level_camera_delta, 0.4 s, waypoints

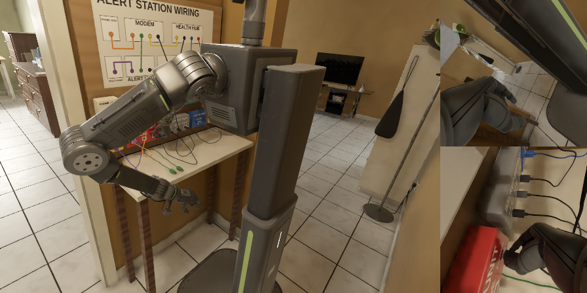R -287 474 1051, -74 66 12, 62 59 52, 3, tips 13 29 104, 13 51 105, 5 37 53, -8 36 47, -18 35 43. L -66 631 704, 13 96 24, -91 22 -36, 17, tips 12 -19 104, 13 -60 105, 5 -37 62, -8 -33 56, -18 -33 50. Base. Camera 1386, 3 44 90, 100 -7 0

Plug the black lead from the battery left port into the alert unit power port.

R494498504501499502497t507519492i503481492m500500500r500500500l500500500 L500500500500500500501t500500500i500501500m500500500r500500500l500500500 B500500500
